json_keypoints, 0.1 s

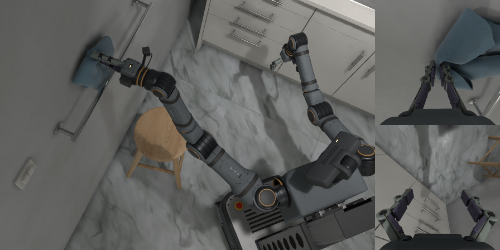R 641 -216 741, 0 0 -100, 0 100 0, 106. L 641 631 1312, 71 70 -6, -4 -5 -100, 9. Camera -55 719 2584, 29 -20 -94, -36 -93 9
{"right": {"points": [641.0, -215.9, 860.6, 640.8, -279.1, 740.8, 640.8, -153.2, 740.5]}, "left": {"points": [555.3, 547.2, 1319.4, 640.2, 630.3, 1296.9, 641.5, 631.7, 1326.3]}}

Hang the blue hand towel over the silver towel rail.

{"right": {"points": [641.0, -215.9, 860.4, 640.9, -279.1, 740.5, 640.9, -153.1, 740.4]}, "left": {"points": [535.8, 526.5, 1283.4, 619.6, 610.3, 1260.3, 621.1, 611.9, 1285.9]}}
